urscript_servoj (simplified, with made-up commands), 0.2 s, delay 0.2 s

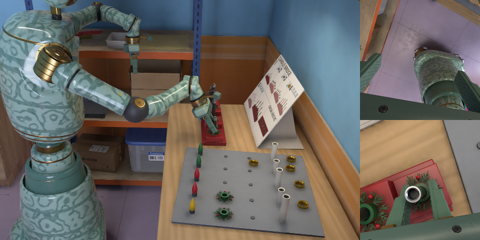R joints 68 20 -60 69 58 -96 -87, 682 -195 64, 47 -19 -86, -38 -93 0, 26. L joints 105 64 -94 128 126 -108 99, 400 261 182, 0 0 -100, 0 -100 0, 110. Torso joints 269. Base. Camera 248 -1561 849, 18 87 -47, 98 -20 1
right: servoj([1.1902, 0.3444, -1.0422, 1.2127, 1.0094, -1.6811, -1.5216])
right: rq_move(195)
left: servoj([1.8249, 1.1123, -1.6403, 2.2397, 2.1918, -1.8779, 1.7256])
left: rq_move(0)
set_torso([0.269])
set_base([0.000, 0.000, 0.0000])

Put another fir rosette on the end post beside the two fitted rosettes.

right: servoj([1.1941, 0.3407, -1.0422, 1.2058, 1.0173, -1.6911, -1.5239])
right: rq_move(167)
